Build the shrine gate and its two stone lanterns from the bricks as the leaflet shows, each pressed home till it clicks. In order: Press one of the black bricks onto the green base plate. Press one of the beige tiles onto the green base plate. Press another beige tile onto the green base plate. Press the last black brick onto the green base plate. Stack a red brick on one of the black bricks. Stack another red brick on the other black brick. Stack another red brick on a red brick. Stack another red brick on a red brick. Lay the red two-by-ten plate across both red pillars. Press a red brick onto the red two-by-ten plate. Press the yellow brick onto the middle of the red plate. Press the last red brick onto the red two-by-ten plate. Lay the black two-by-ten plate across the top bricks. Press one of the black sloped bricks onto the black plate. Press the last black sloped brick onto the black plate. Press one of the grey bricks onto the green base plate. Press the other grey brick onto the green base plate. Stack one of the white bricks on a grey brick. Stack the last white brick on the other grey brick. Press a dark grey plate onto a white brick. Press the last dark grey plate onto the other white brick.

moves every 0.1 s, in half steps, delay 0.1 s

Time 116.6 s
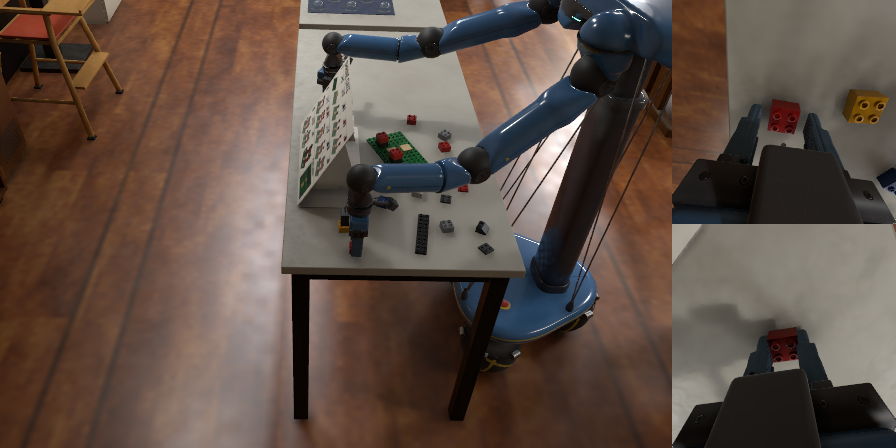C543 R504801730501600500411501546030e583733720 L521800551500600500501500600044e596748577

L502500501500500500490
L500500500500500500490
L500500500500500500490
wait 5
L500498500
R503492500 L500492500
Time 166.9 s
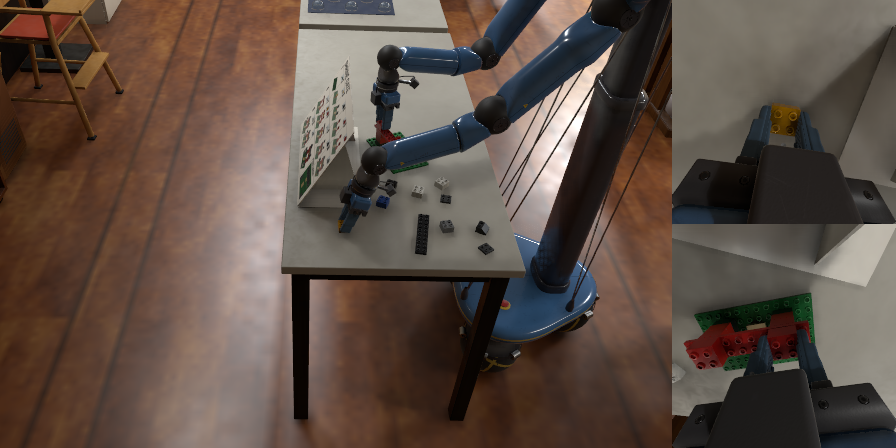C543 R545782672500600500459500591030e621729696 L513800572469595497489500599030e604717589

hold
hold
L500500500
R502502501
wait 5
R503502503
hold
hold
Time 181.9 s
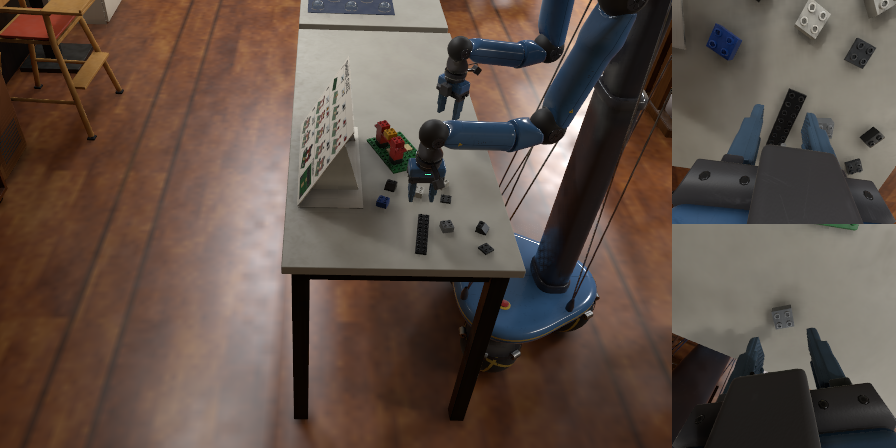C543 R599781688500600500434500575052e674730712 L567785579500600509600500498046e644728595

L509540441486522501500
L504542456489518501500
L500542473493510502500
L499540486496504502500
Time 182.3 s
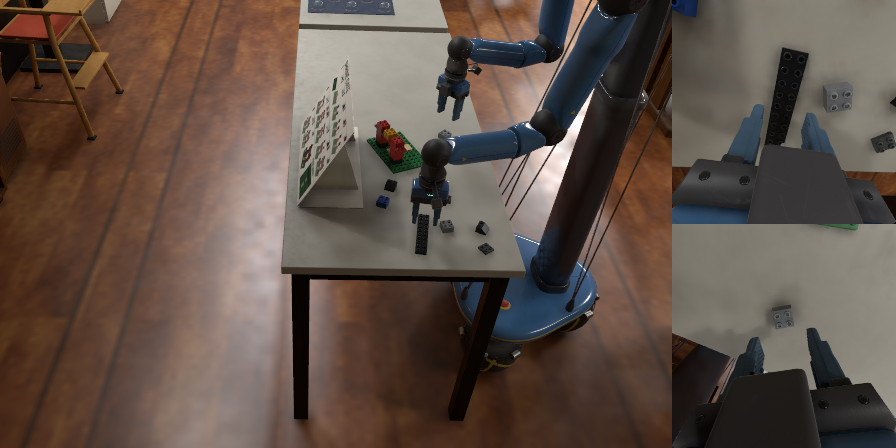C543 R599781688500600500434500575052e674730712 L568793570501600501599500485046e644728594

L500530494
L498518499
L500508500
hold
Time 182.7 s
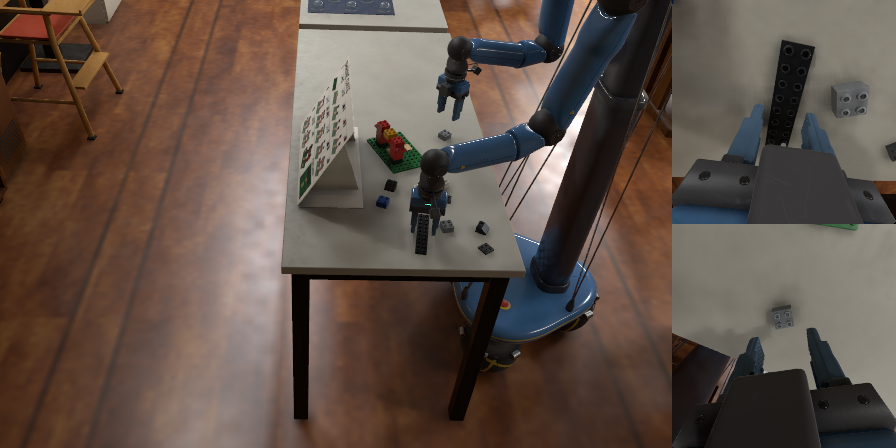C543 R599781688500600500434500575052e674730712 L568799568500600500599500484046e643728594

hold
L500506500
L500512500
L498510499
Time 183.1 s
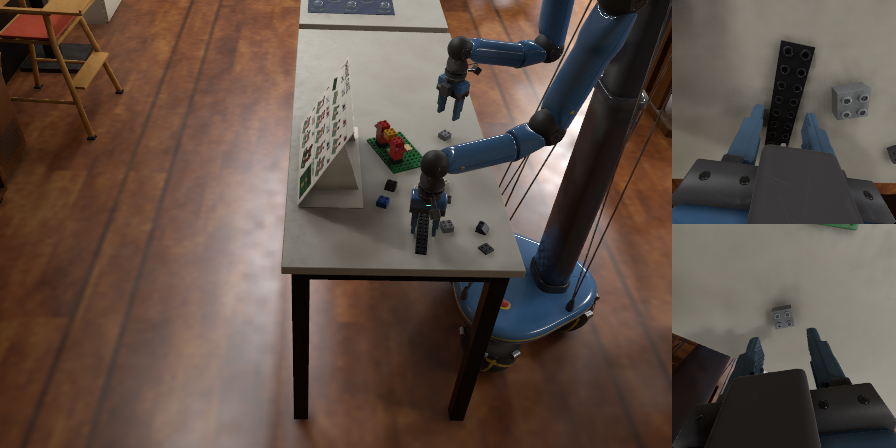C543 R599781688500600500434500575052e674730712 L568801568500600500599500484046e643728594

L497506500
hold
L500500500
L501500498500500500460
L500500500500500500460
L500500500500500500460
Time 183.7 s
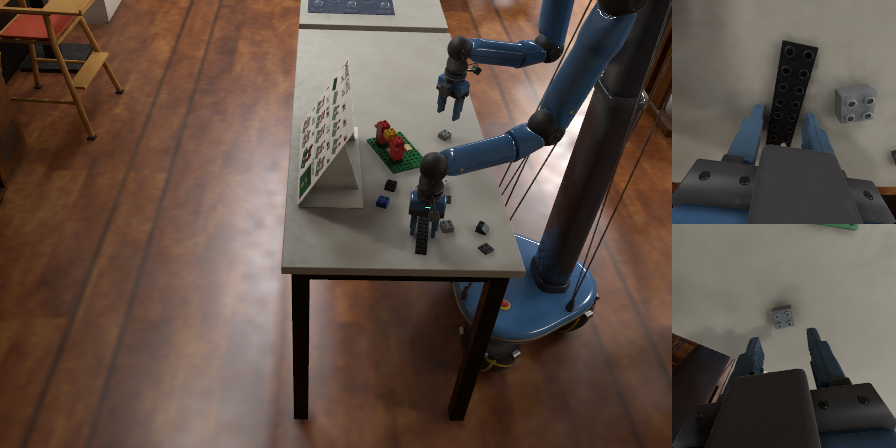C543 R599781688500600500434500575052e674730712 L568802568500600500599500484046e642727593

hold
hold
L500500500500500500463
hold
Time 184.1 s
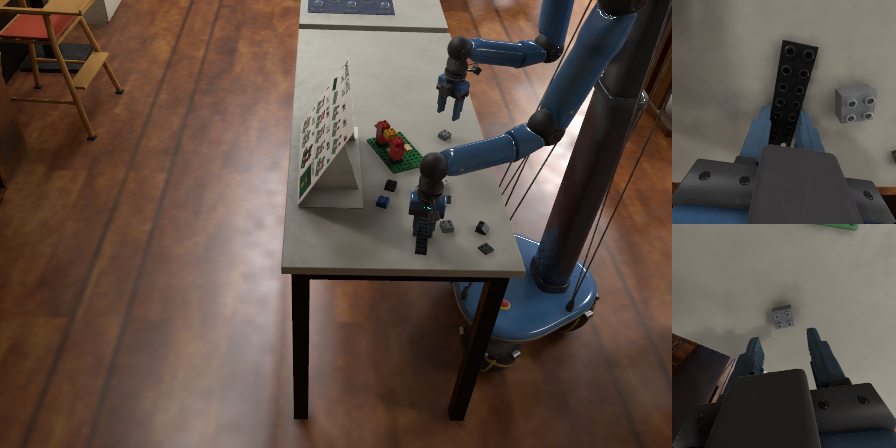C543 R599781688500600500434500575052e674730712 L568802568500600500599500484031e642727593

hold
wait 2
L500482503
L499464504
L498448511
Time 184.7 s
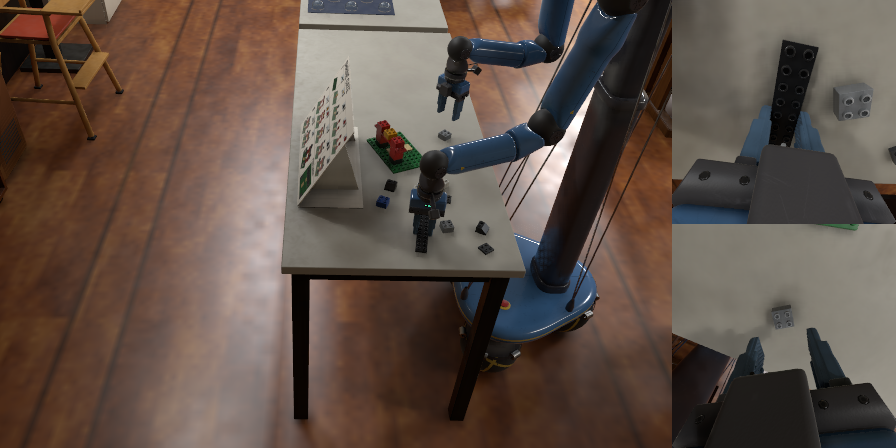C543 R599781688500600500434500575052e674730712 L568799568500600500599500484030e642727593

L496436523
L493430542500496500500
L490432560501492498500
L488440572501490498500
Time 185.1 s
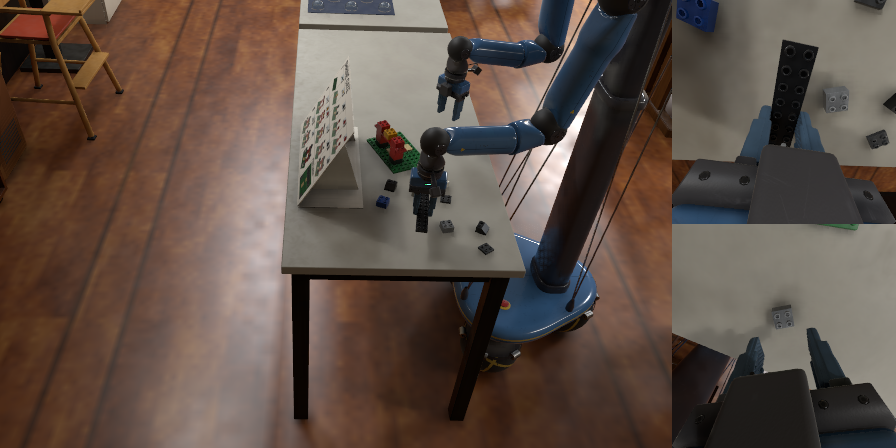C543 R599781688500600500434500575052e674730712 L566785576500600500599500486030e644728595

L484450579500488500500
L483460586500486500500
L483466592501484498500
L484474595503484500500
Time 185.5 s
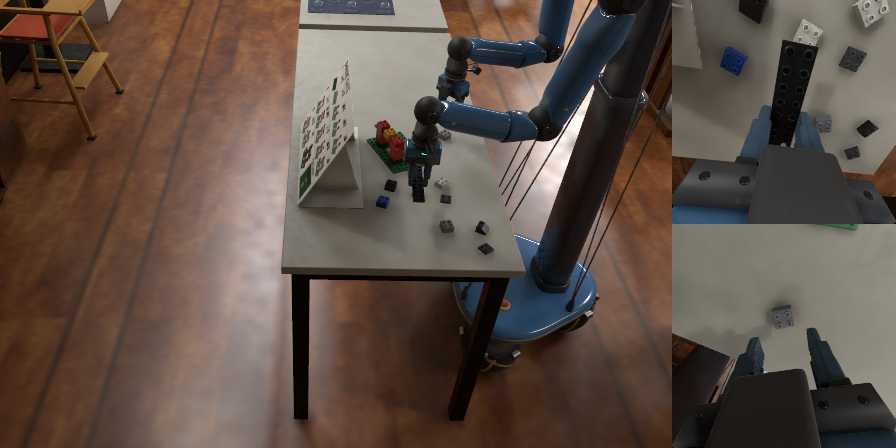C543 R599781688500600500434500575052e674730712 L562774596500600499600500498030e641727600

L482480593502486501500
L481484592500484500500
L483486592501484498500
L485488593503484500500
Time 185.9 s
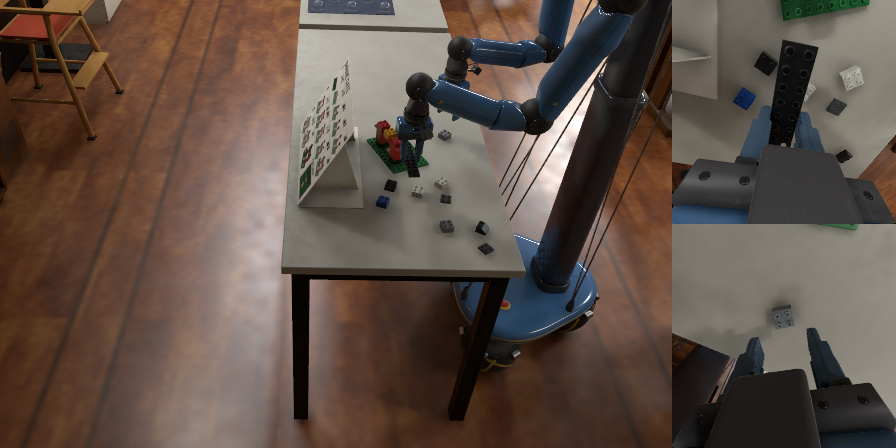C543 R599781688500600500434500575052e674730712 L558770617500600499599500510030e636726606

L484488595502484501500
L482490593500484500500
L483494592500482500500
L485498587502482501500
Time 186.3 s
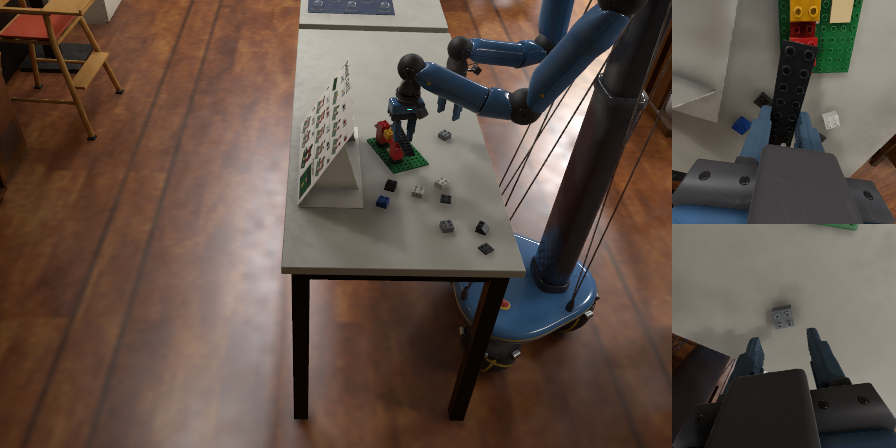C543 R599781688500600500434500575052e674730712 L555768636500600499598500522030e631723611

L484500585502482501500
L487504576501484498500
L489510565501486498500
L491518550502486501500
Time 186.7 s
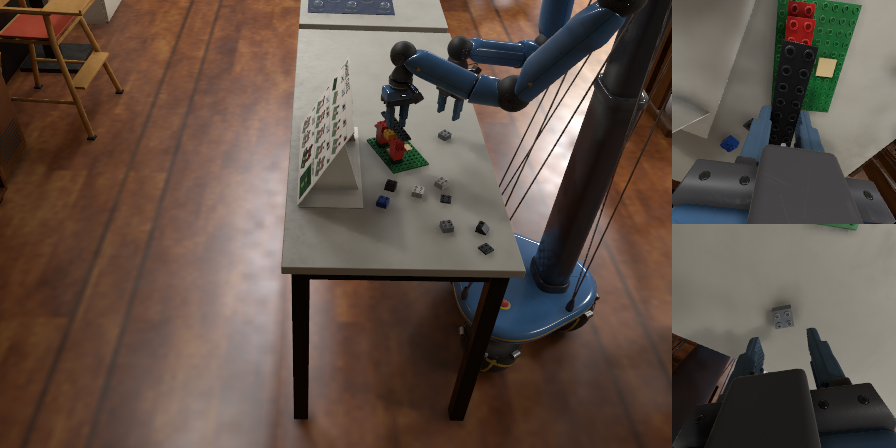C543 R599781688500600500434500575052e674730712 L552769654501600499594500534030e624719620

L493524539502490501500
L496528523502496501500
L496528510
L500524503
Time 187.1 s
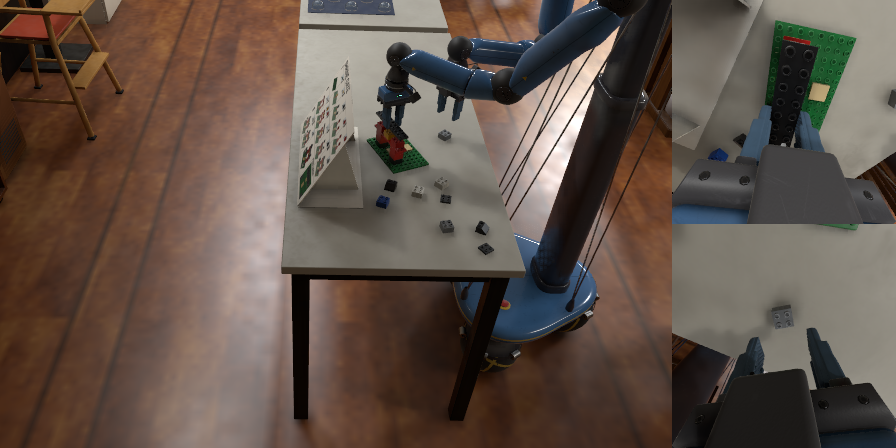C543 R599781688500600500434500575052e674730712 L550776661500600500592500540030e621716624

L500516500500500500500
L500510500
hold
hold
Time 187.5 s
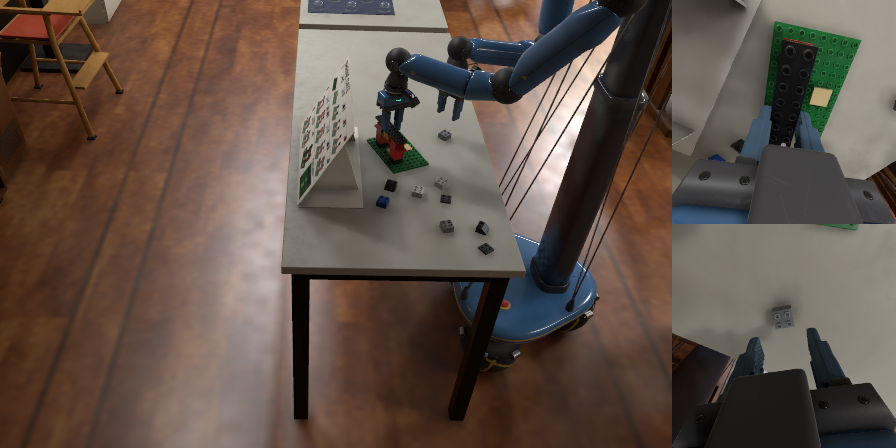C543 R599781688500600500434500575052e674730712 L550778661500600500592500540030e621716625

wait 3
L502502501
hold
L500502500
L500502500
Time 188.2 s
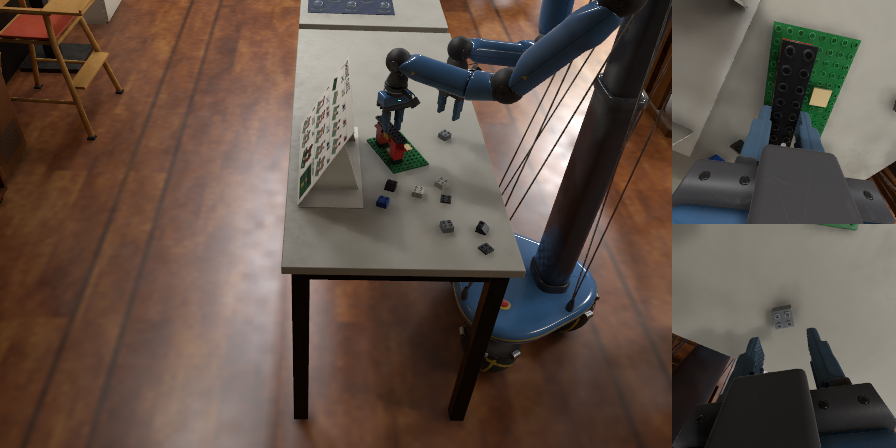C543 R599781688500600500434500575052e674730712 L550778662500600500592500540030e621716625

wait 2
L500502500
L500504500
L500506500
L500510500
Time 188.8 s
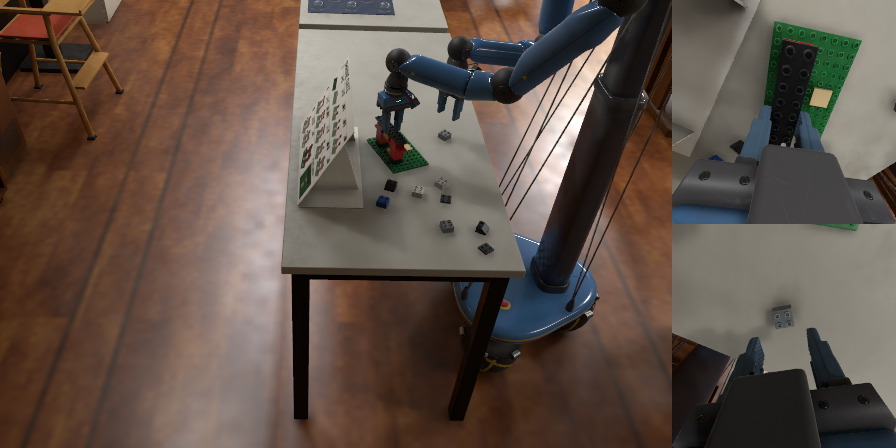C543 R599780688500600500434500575052e674730712 L550779662500600500592500540030e621715625

L500514500
L501520498
L501526498
L501530498
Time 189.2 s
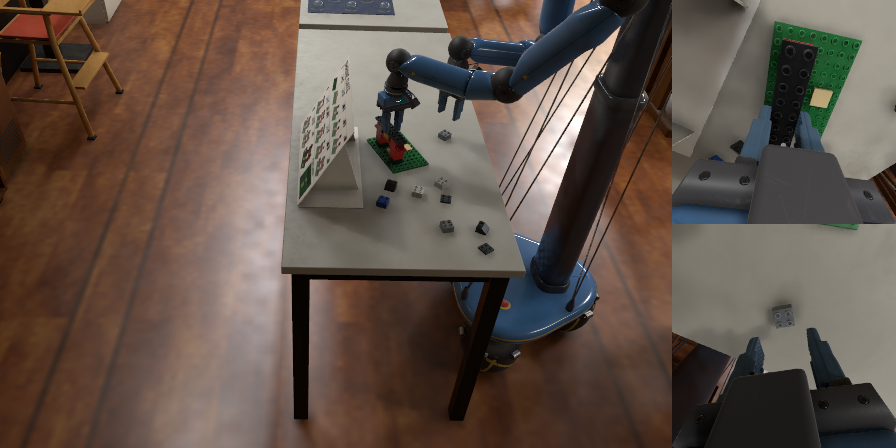C543 R599780688500600500434500575052e674730712 L550779662500600500592500540030e620715625

L501532498
hold
hold
L501526498
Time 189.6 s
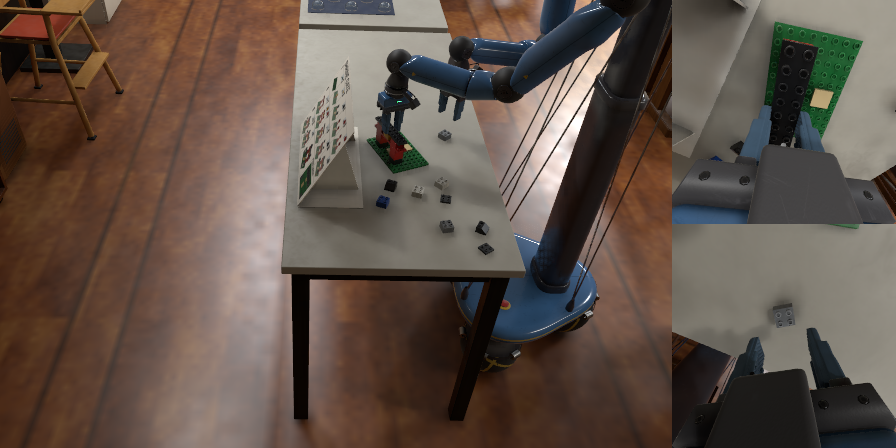C543 R599780688500600500434500575052e675730712 L550779662499600500592501540030e620715625

L501524498
L501516498
L501508498
L500504500
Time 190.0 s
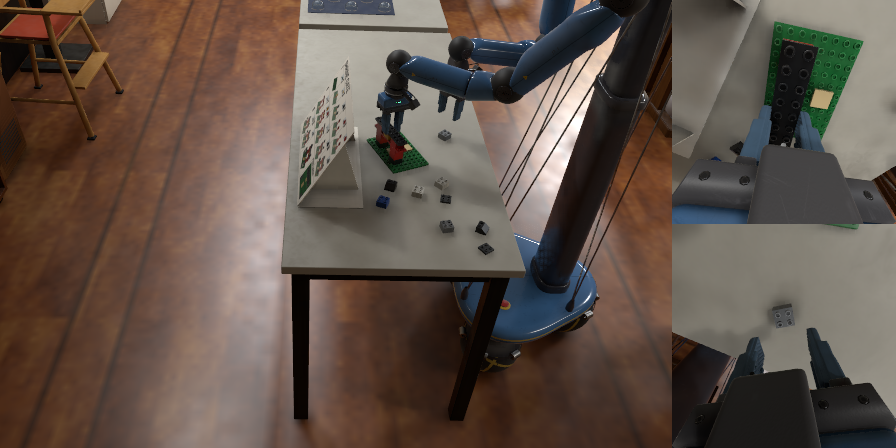C543 R599780688500600500434500575052e674730712 L550780662499600500592501540030e620715625

L500502500498500499515
hold
hold
hold
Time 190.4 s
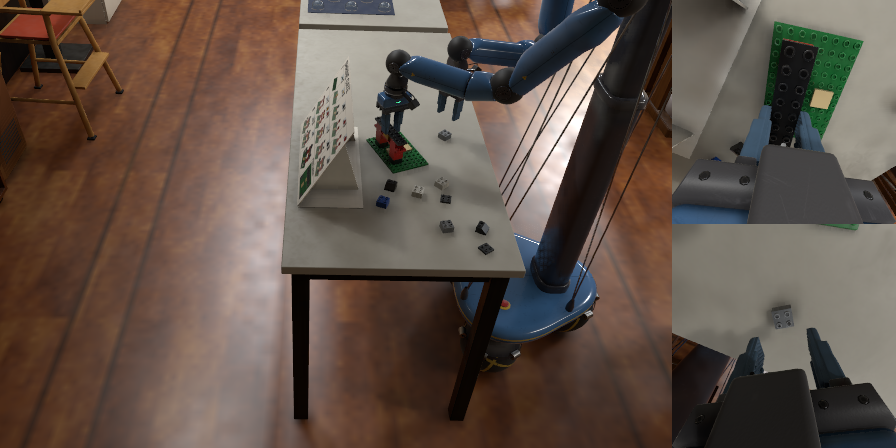C543 R599780688500600500434500575052e674730712 L550780662499600500592500540030e621716625

hold
hold
hold
hold
L504482495
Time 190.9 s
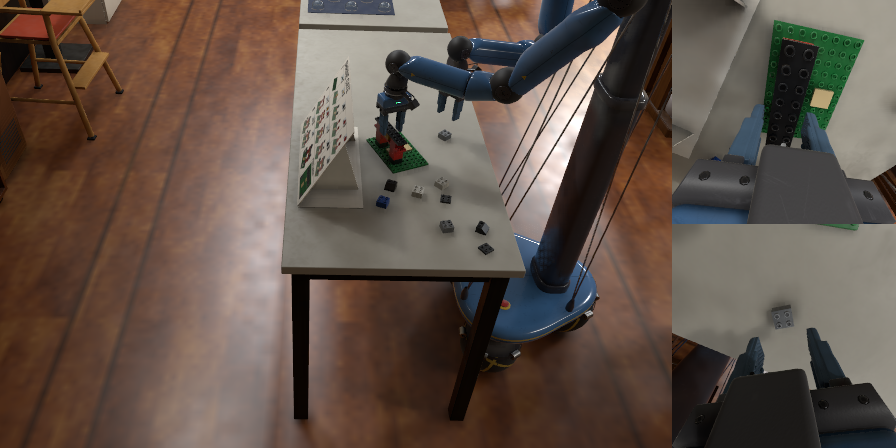C543 R599781688500600500434500575052e674730712 L550780662500600500592500540045e621715625

L511466488
L521460470500496500500
L535464451500494500504
L546476432500490500500
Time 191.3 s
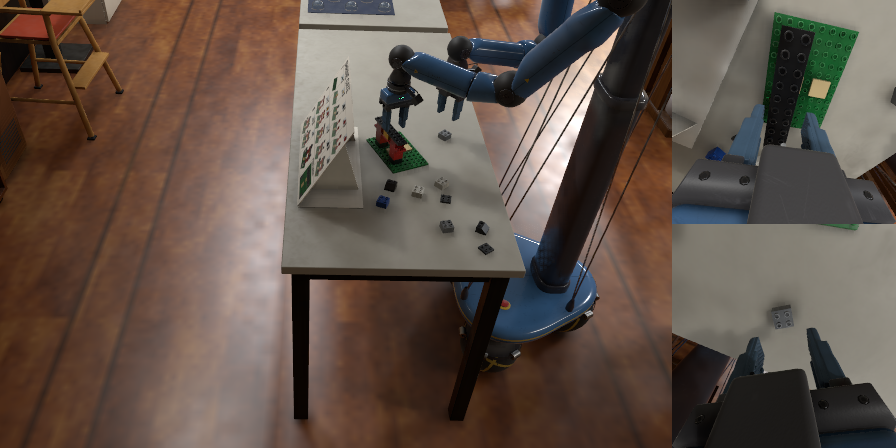C543 R599781688500600500434500575052e674730712 L552774658500600500591500541045e624718622

L554490420501486498500
L558498415501484498500
L555504416498482499500
L557508417498482499500
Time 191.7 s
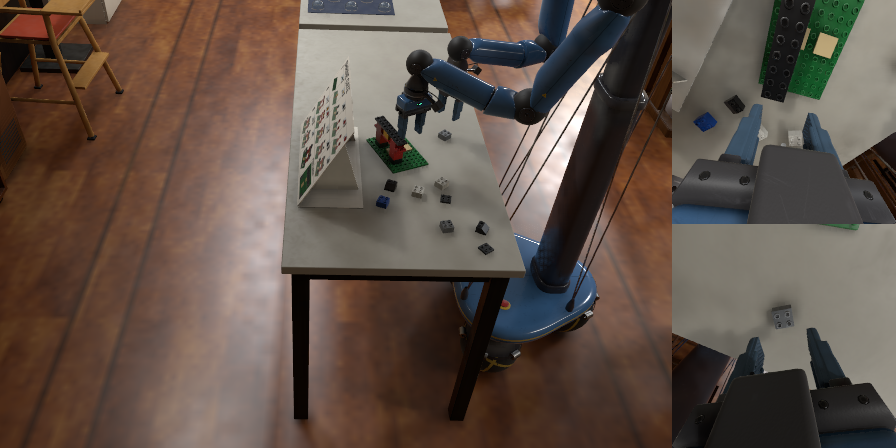C543 R599781688500600500434500575052e674730712 L565770639500600501586500551049e641727610

L558510418500484500500
L560512417500484500500
L560516417498482499500
L560520417498482499500
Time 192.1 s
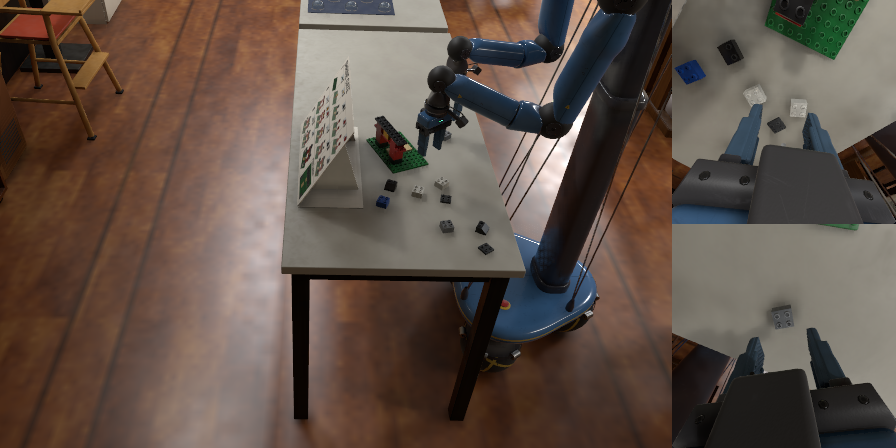C543 R599781688500600500434500575052e674730712 L577772623500600501580500561049e653730604

L557522417498484499500
L557522417498482499500
L557524417499482502500
L555528418499482502500
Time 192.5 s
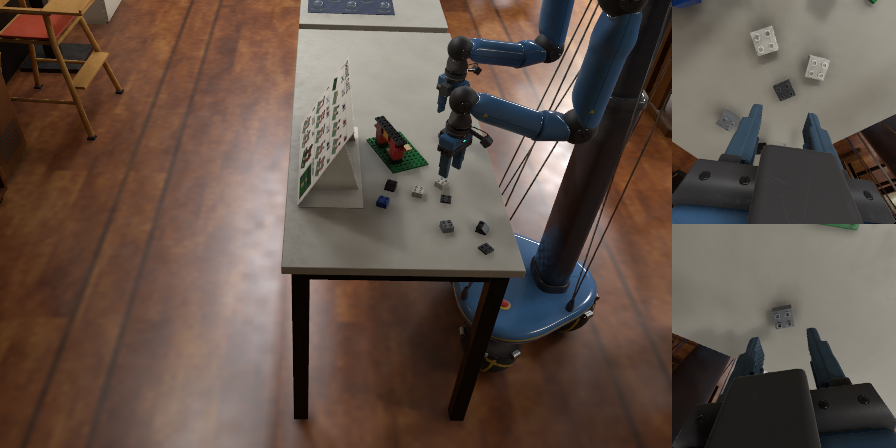C543 R599781688500600500434500575052e674730712 L590777605500600501570499571049e668731601

L554530423498480499500
L550532427498482499500
L546536432497482500500
L540540442497482500500
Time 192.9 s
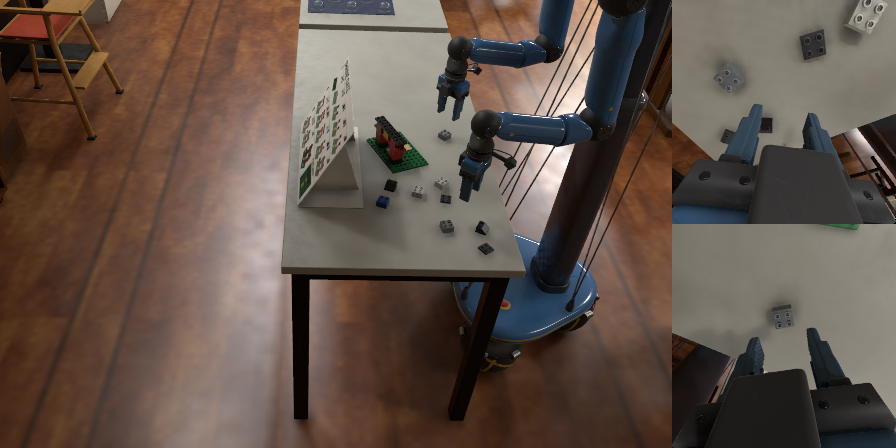C543 R599781688500600500434500575052e674730712 L602783587500600501560499580049e680730604

L535542451498486499500
L526542461498490499500
L517542472500494500500
L509538484499496502500
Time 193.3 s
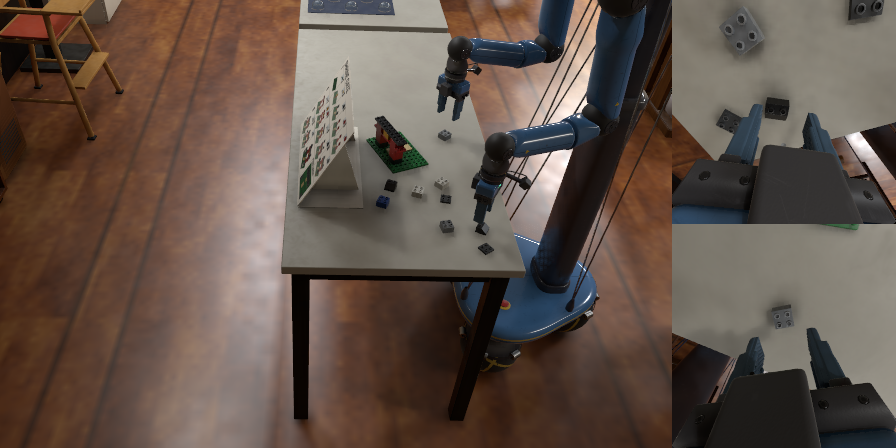C543 R599781688500600500434500575052e674730712 L610792576500600501550499586049e682729609

L504532493
L503526497498500499500
L501520498
L500510500
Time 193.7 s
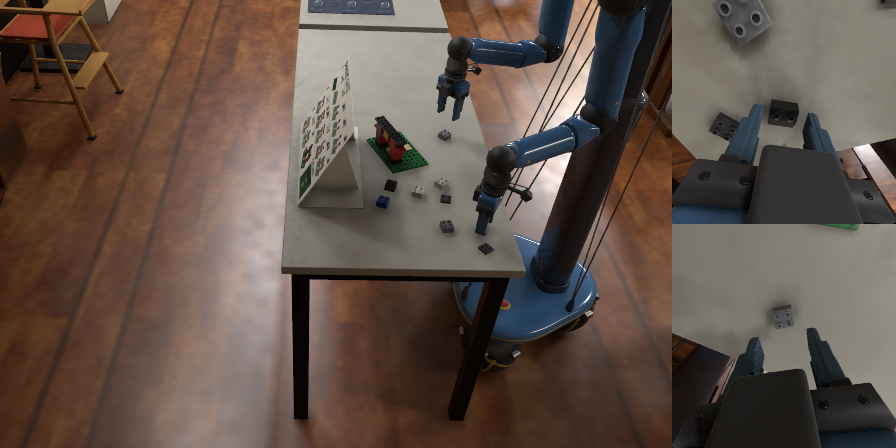C543 R599781688500600500434500575052e674730712 L611800574500600500549500587049e682729609

hold
hold
L500500500500500500460
L500500500500500500460
L500500500500500500460
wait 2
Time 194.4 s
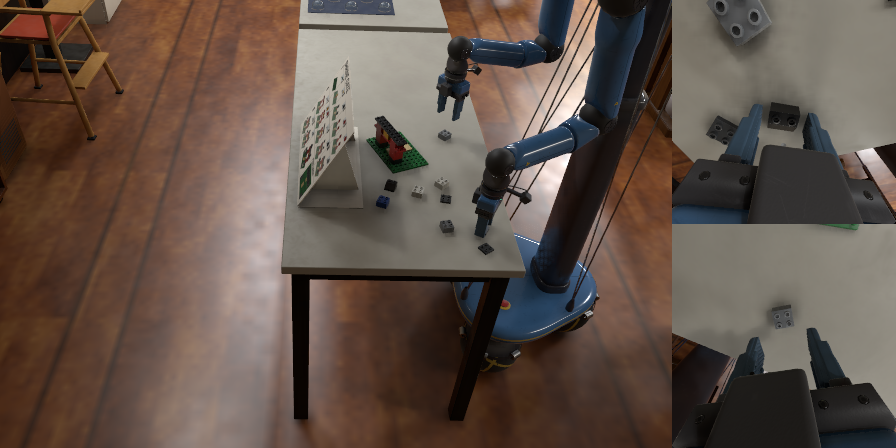C543 R599781688500600500434500575052e674730712 L611801574500600500549500587049e681729609

L500498500500500500460
hold
hold
hold
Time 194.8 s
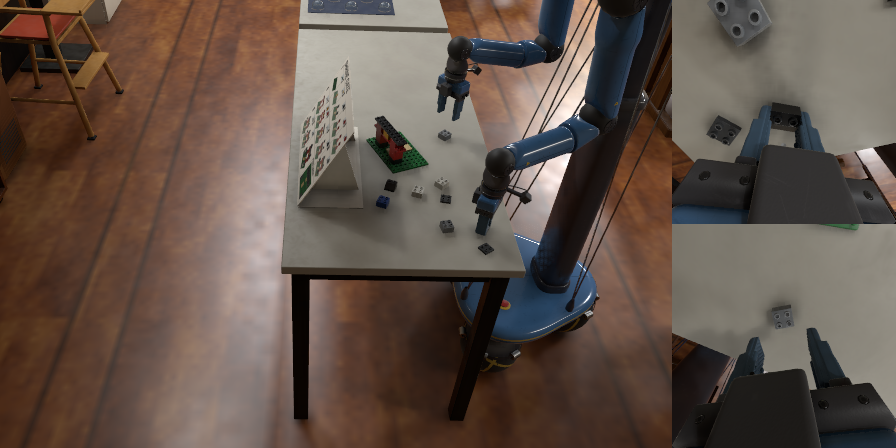C543 R599781688500600500434500575052e674730712 L611801574500600500549500587030e681729609

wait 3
L500484503
L498468506
L490454518
L481444531
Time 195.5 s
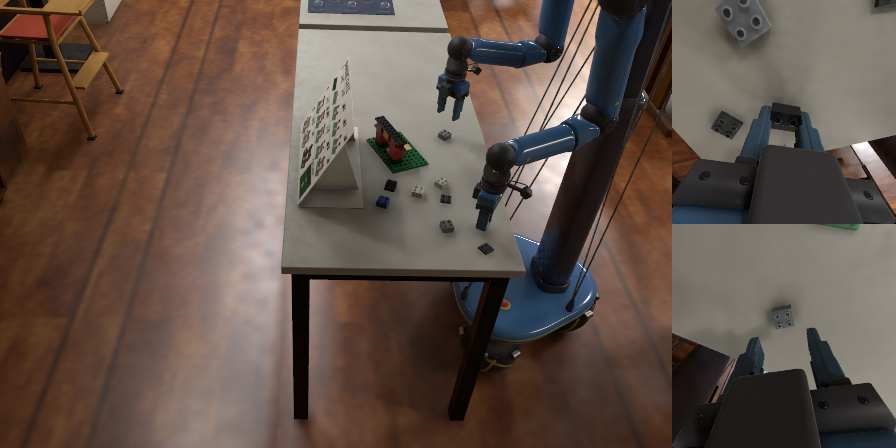C543 R599781688500600500434500575052e674730712 L611796575500600500549500587030e682729609

L470442543500504500500
L463448555502506501500
L456456565503508500500
L449460570501510498500
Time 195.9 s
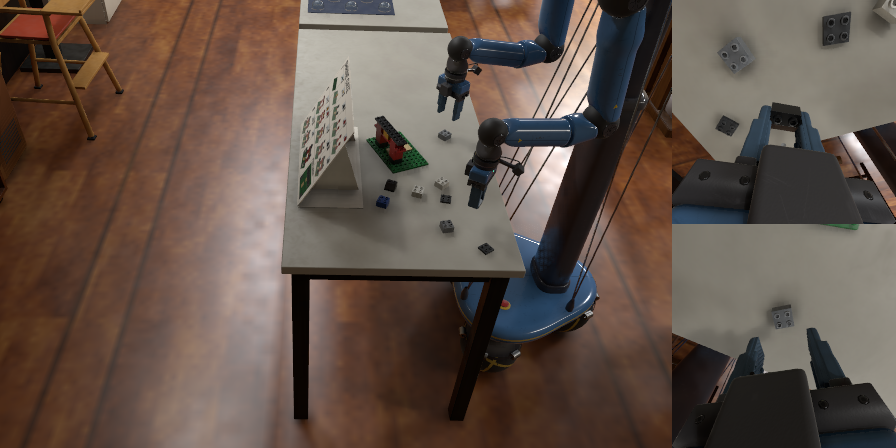C543 R599781688500600500434500575052e674730712 L604784586500600500552501586030e682729606

L447464573500510500500
L447468576502512501500
L448470577503512500500
L447472579503512500500
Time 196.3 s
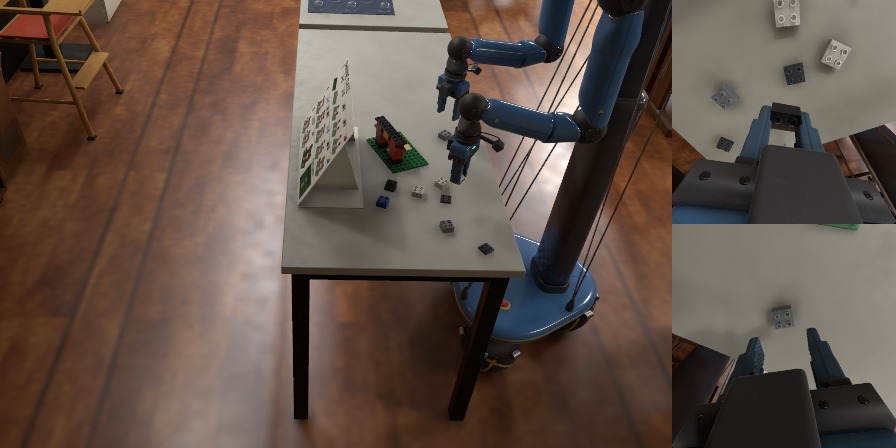C543 R599781688500600500434500575052e674730712 L592776602500600499559501581030e673730601

L447478579501514498500
L447482579500514500500
L446482580502514501500
L447482581503514500500
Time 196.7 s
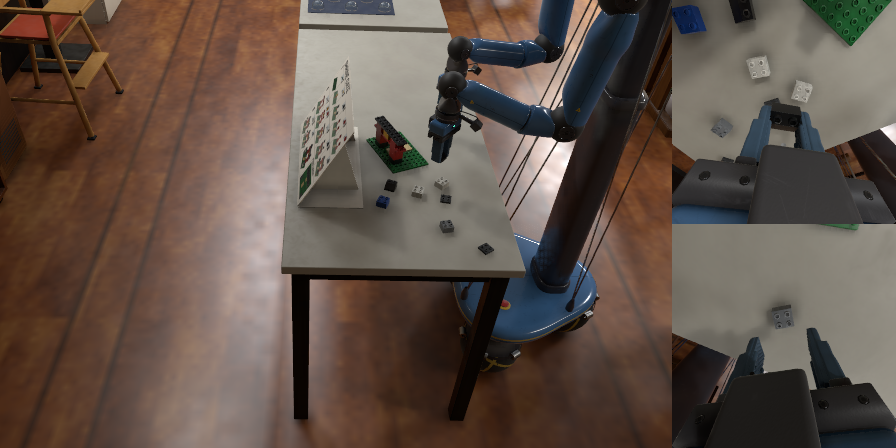C543 R599781688500600500434500575052e674730712 L580772620500600499567501574030e658730603

L449484580502514501500
L450486578502514501500
L450488578500516500500
L447486579500518500500
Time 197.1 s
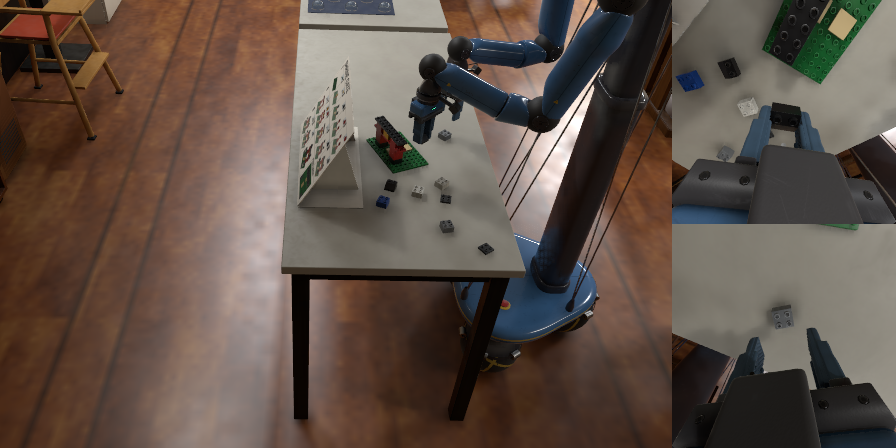C543 R599781688500600500434500575052e674730712 L569768638500600500575500566030e643728609

L447488576502518501500
L448490574502518501500
L451494571502518501500
L455498567500518500500
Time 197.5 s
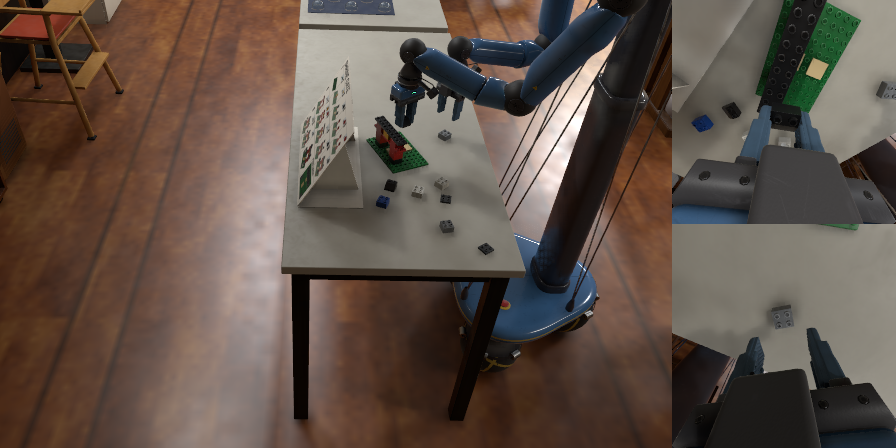C543 R599781688500600500434500575052e674730712 L557766655500600500583500555030e629721619

L460502561500518500500
L465506555502518501500
L472516544502514501500
L478524534502510501500
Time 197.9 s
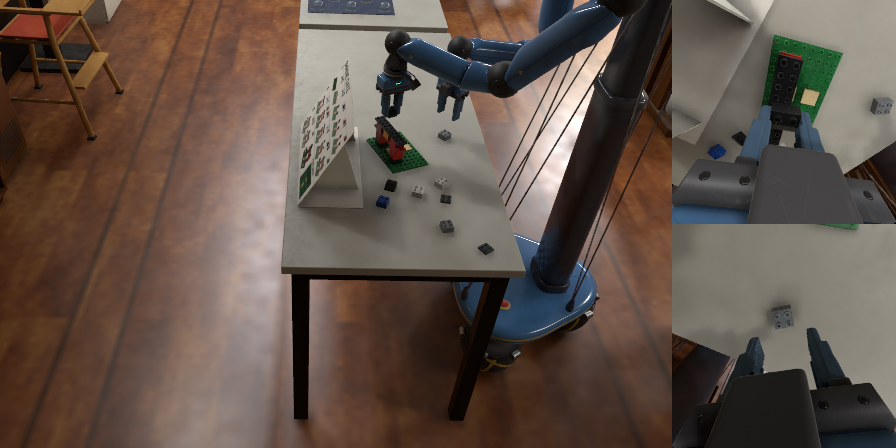C543 R599781688500600500434500575052e674730712 L548768668500600500590500543030e618713628

L486528519502506501500
L492528509
L497524503
L499516502
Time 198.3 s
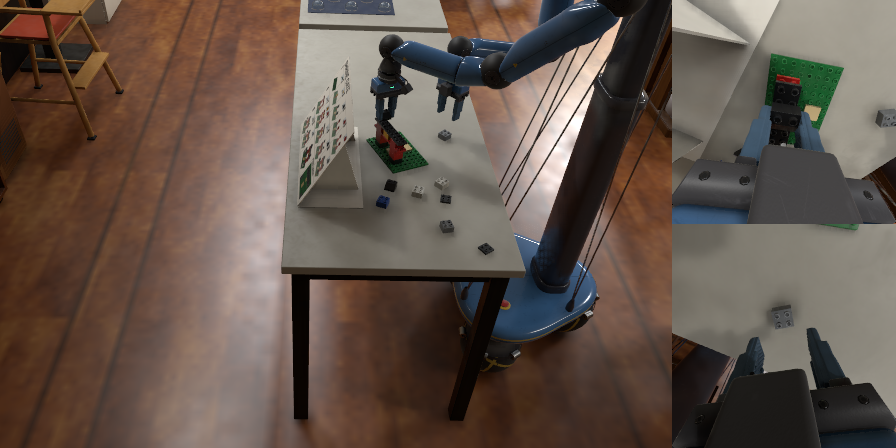C543 R599781688500600500434500575052e674730712 L545774672500600500592500540030e614709632

L500508500
hold
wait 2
L500500500
L499500502
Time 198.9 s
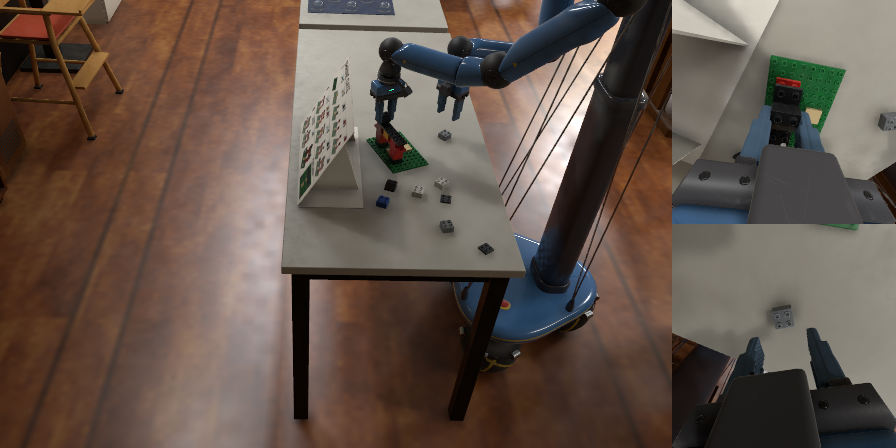C543 R599781688500600500434500575052e674730712 L545776672500600500592500540030e614708632

L499500502
L502502501
hold
L500502500
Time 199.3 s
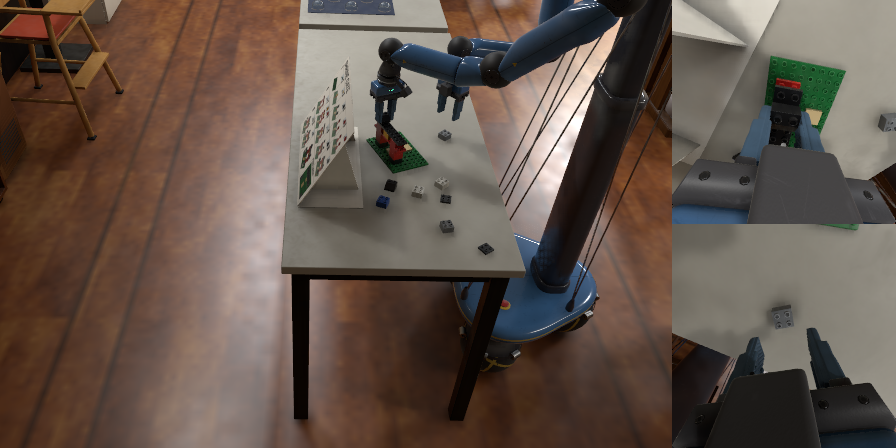C543 R599781688500600500434500575052e674730712 L545776672500600500592500540030e614708632

hold
hold
hold
L500502500
L502504501
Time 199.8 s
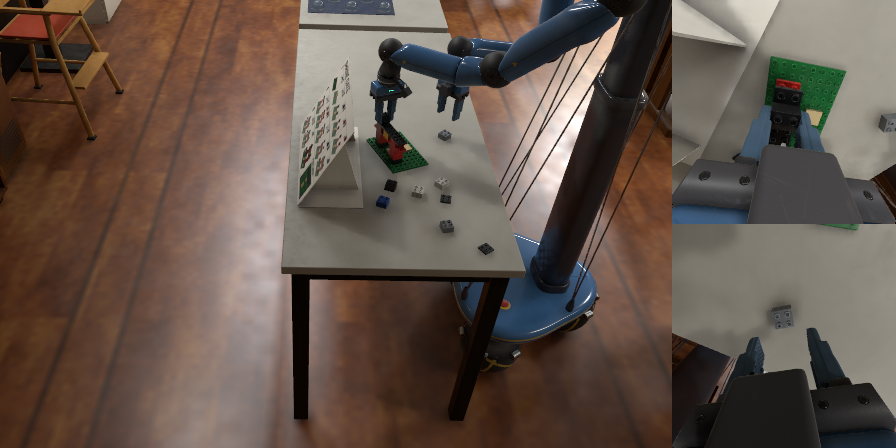C543 R599781688500600500434500575052e674730712 L545776672500600500592500540030e613708632

L503504500
L501508498
L501512498
L501516498
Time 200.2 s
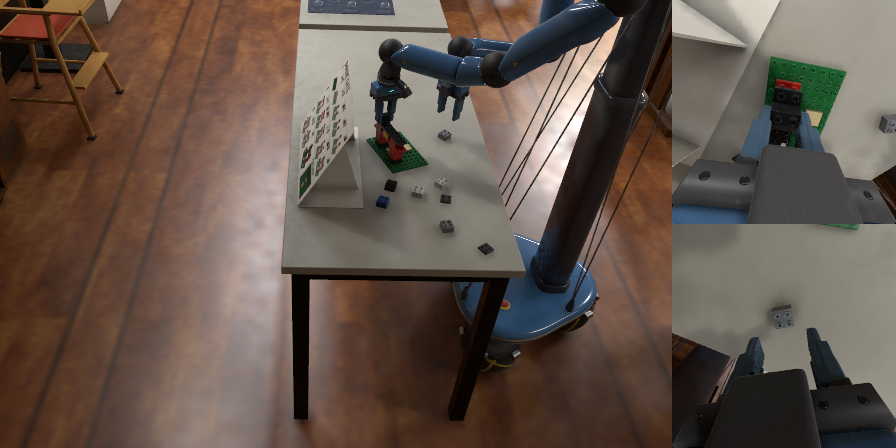C543 R599780688500600500434500575052e674730712 L545777673500600500592500540030e613708632

L501520498
L500520497
hold
hold
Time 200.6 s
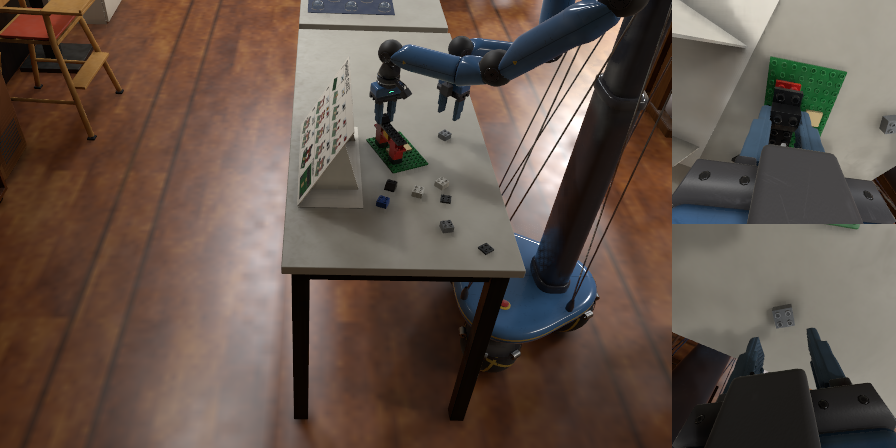C543 R599780688500600500434500575052e674730712 L545777673500600500592500540030e613707632

hold
L501512498
L501504498
L500500497
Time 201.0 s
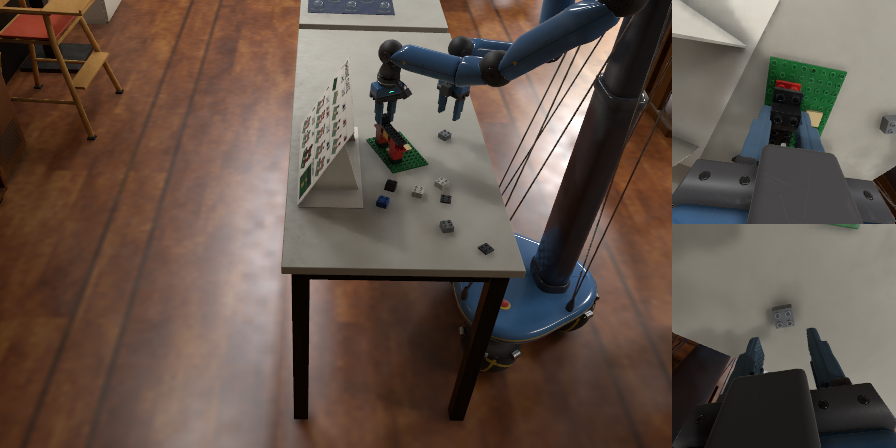C543 R599781688500600500434500575052e674730712 L545777673500600500592500540030e613708632

L500498497500500500515
hold
hold
hold
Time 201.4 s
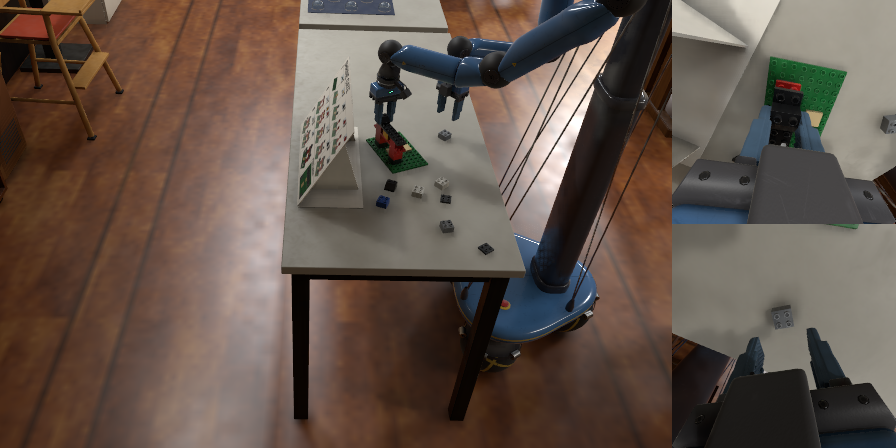C543 R599781688500600500434500575052e674730712 L545777672500600500592500540030e613708632

hold
hold
hold
hold
L503484497
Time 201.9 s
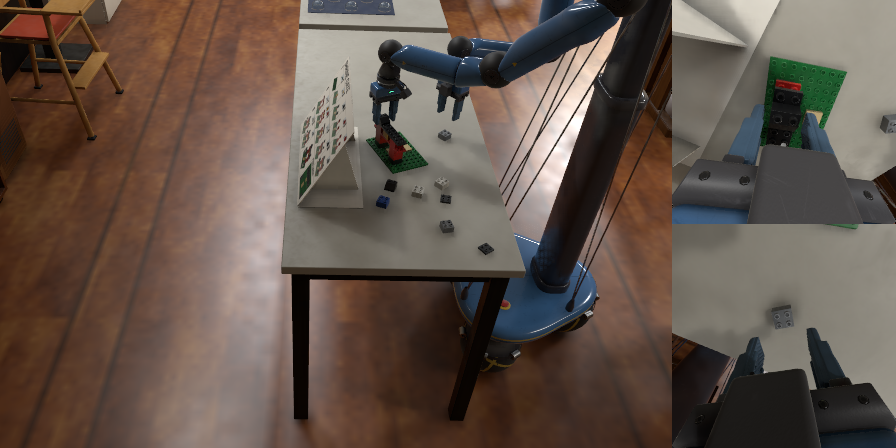C543 R599781688500600500434500575052e674730712 L545777672500600500592500540045e613708632

L504468493
L505458476500502500500
L510456455500506500504
L511466435500516500500
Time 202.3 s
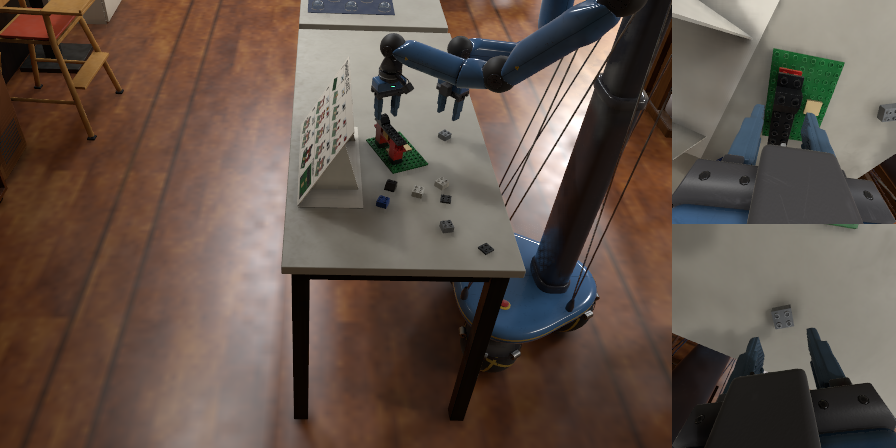C543 R599781688500600500434500575052e674730712 L546770668500600500592500539045e615710630

L510480421498524499500
L511494417498530499500
L512504420500532500500
L508512424500532500500
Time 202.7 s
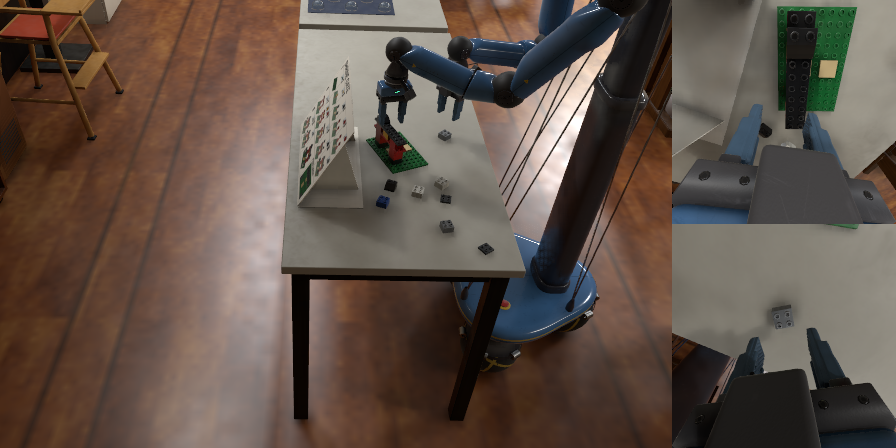C543 R599781688500600500434500575052e674730712 L548766651500600500598500520049e621717621

L504518429498534499500
L503526433498534499500
L501530438500532500500
L502536440500532500500
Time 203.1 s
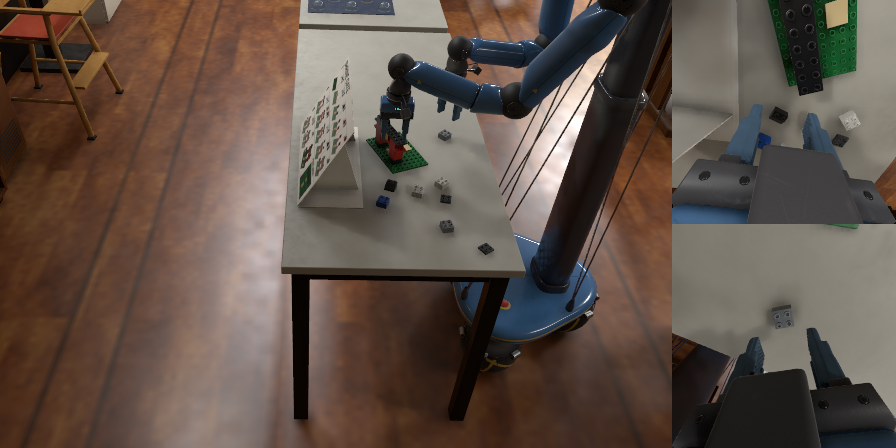C543 R599781688500600500434500575052e674730712 L549771636500600500600500494049e625720614

L500542442499532502500
L501550450499530502500
L500558460500526500500
L498560472500518500500
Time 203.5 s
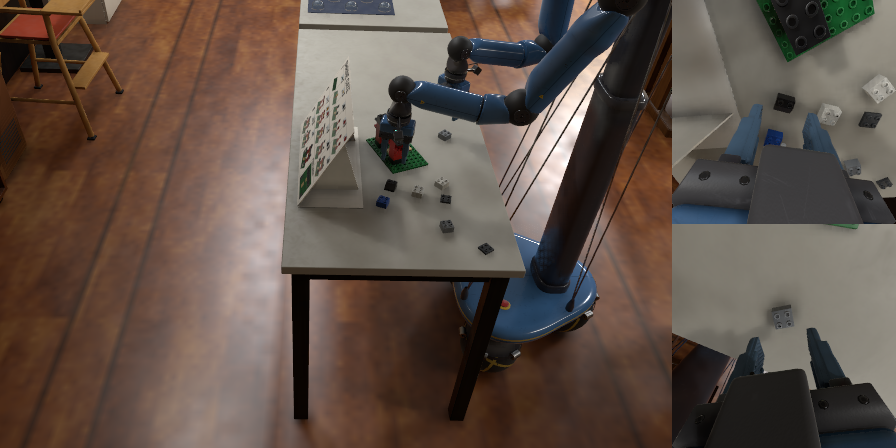C543 R599781688500600500434500575052e674730712 L550781624500600500596500471049e628722609

L499560480499510502500
L499554486
L501546490500502500500
L501536496
